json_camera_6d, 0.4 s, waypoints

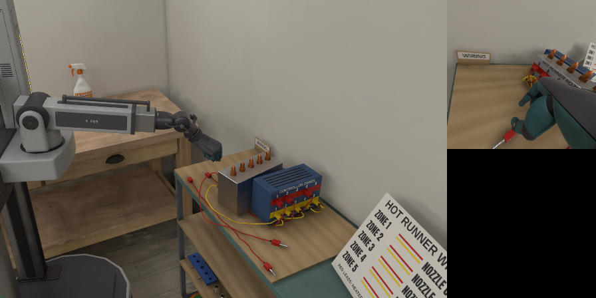R -40 38 1863, 7 69 72, 96 15 -24, 11, tips 15 27 122, 15 69 123, 6 37 87, -8 31 78, -18 33 70. Base. Camera 1884, 1 -88 -48
{"arm": {"position": [-0.040, 0.038, 1.863], "rotation": [0.278, -0.704, 0.653, 0.958, 0.151, -0.245], "gripper": 0.011, "thumb": [0.015, 0.027, 0.122], "index": [0.015, 0.069, 0.123], "middle": [0.006, 0.037, 0.087], "ring": [-0.008, 0.031, 0.078], "little": [-0.018, 0.033, 0.070]}, "base": [0.000, 0.000, 0.000]}

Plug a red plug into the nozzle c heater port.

{"arm": {"position": [-0.050, 0.060, 1.871], "rotation": [-0.189, -0.722, 0.666, 0.979, -0.091, 0.180], "gripper": 0.010, "thumb": [0.015, 0.027, 0.122], "index": [0.015, 0.069, 0.123], "middle": [0.006, 0.036, 0.086], "ring": [-0.008, 0.031, 0.077], "little": [-0.018, 0.033, 0.070]}, "base": [0.000, 0.000, 0.000]}
